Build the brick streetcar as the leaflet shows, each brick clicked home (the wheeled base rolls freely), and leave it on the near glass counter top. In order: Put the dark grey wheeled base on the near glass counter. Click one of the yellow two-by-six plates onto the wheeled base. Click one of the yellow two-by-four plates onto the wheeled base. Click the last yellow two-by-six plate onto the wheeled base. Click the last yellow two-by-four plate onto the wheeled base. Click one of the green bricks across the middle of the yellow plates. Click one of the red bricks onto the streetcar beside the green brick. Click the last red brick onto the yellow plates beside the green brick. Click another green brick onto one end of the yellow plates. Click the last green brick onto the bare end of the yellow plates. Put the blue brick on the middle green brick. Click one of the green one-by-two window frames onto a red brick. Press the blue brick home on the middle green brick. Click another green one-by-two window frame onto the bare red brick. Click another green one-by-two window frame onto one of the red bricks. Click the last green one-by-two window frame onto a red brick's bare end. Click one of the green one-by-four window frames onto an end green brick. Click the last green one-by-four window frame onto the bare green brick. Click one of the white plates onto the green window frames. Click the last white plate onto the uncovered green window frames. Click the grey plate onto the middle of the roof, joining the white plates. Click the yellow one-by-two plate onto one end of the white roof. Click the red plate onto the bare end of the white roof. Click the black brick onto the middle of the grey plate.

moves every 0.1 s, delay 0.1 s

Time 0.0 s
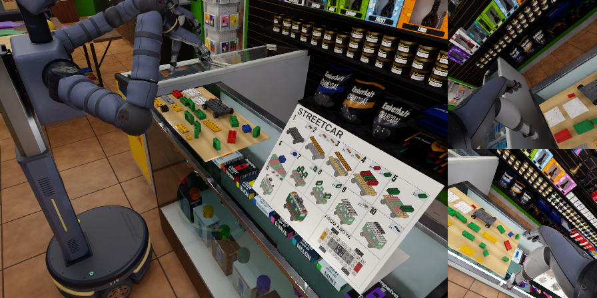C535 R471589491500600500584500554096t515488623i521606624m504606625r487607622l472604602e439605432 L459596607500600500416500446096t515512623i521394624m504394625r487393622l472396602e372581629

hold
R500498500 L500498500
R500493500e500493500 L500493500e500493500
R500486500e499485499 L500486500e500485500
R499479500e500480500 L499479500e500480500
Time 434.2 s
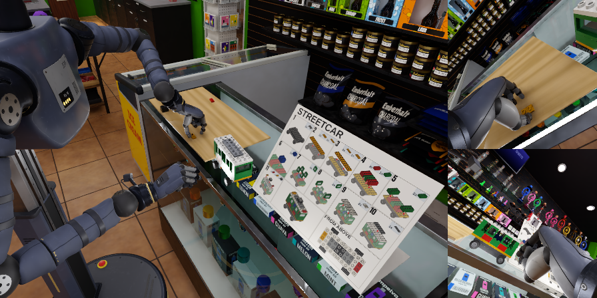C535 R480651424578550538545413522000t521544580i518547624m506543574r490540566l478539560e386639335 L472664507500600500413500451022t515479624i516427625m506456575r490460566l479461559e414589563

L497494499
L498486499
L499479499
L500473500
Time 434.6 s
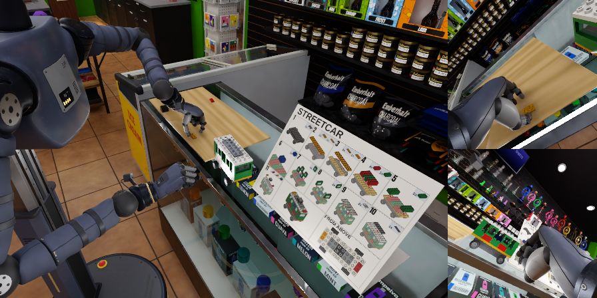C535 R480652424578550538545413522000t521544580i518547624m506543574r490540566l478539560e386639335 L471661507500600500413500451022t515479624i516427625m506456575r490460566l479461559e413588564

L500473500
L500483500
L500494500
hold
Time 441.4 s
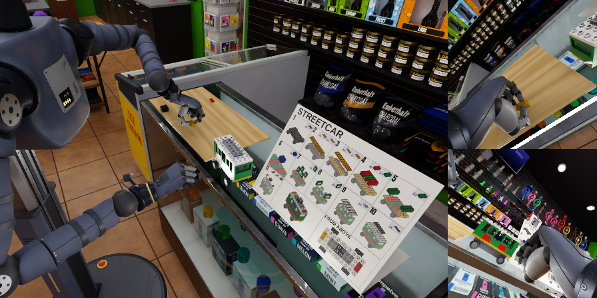C535 R480651424578550538545413522000t521544580i518547624m506543574r490540566l478539560e386639335 L470651505501600500411501454004t517469607i519442608m507456569r490459561l478460555e413586565

L518479474497516501500e514493495
L520484471497518501500
L519487472497518502500
L518488472496518502500
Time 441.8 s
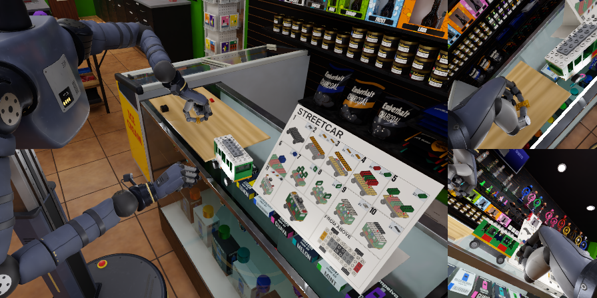C535 R480652424578550538545413522000t521544580i518547624m506543574r490540566l478539560e386639335 L477643493499600496403498477004t517469607i519442608m507456569r490459561l478460555e418583563

L518489474496518501500
L517490475497518502500
L516490475497517502500t501498499
L517490476497517502500
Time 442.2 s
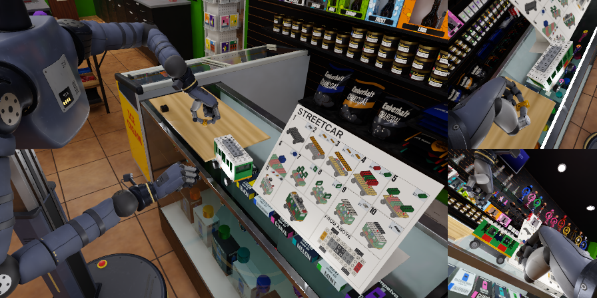C535 R480651424578550538545413523000t521544580i518547624m506543574r490540566l478539560e386639335 L485639482494600492400494503004t517469607i519442608m507456569r490459561l478460555e425582559

L517491476498518502500e518493490
L517491476498518503500
L516493475498518503500
L517494475498518503500
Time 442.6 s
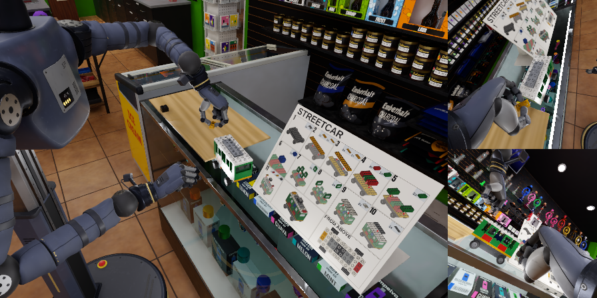C535 R480651424578550538545413522000t521544580i518547624m506543574r490540566l478539560e386639335 L492635472487599492405490529004t518468607i519442608m507456569r490459561l478460555e433580554

L517495475498518503500
L517495474498517503500
L517497473498517503500
L518499473499518503500
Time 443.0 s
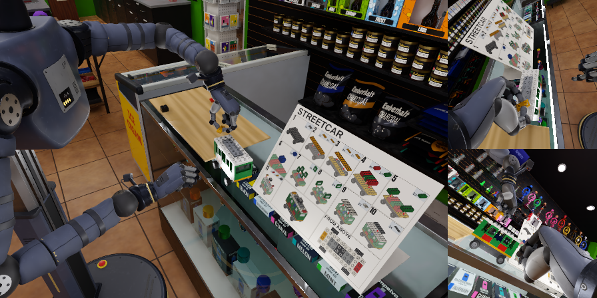C535 R480651424578550538545413523000t521544580i518547624m506543574r490540566l478539560e386639335 L499633461480598493416487553004t518468607i519442608m507456569r490459561l478460555e443580546

L519500472500518503500
L520500470500518503500
L521501469500518503500
L521505468500517503500
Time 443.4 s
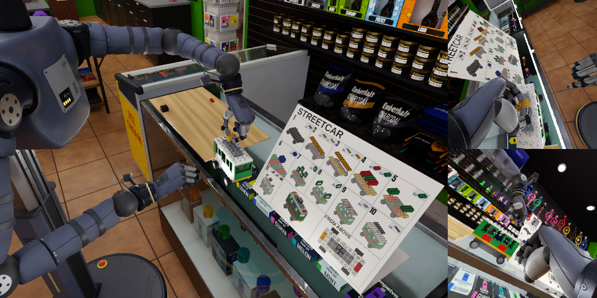C535 R480652424578550538545413522000t521544580i518547624m506543574r490540566l478539560e386639335 L507633448474597499435483574004t518468607i519442608m507456569r490459561l478460555e453581532

L519509470500515503500
L515515475500513502500
L510517484500509501500e508506470
L505517493500504500500e503504485
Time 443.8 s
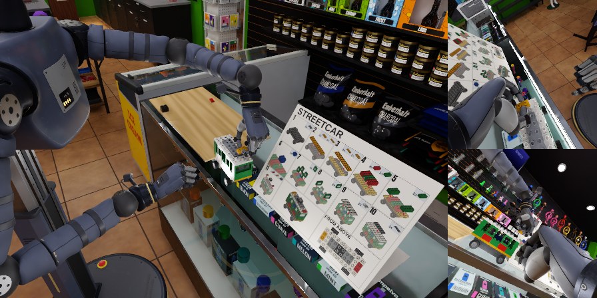C535 R481652424578550538545413522000t521544580i518547624m506543574r490540566l478539560e386639335 L514637437470595505453481586004t518468607i519442608m507456569r490459561l478460555e461584512

L502513498
hold
hold
hold
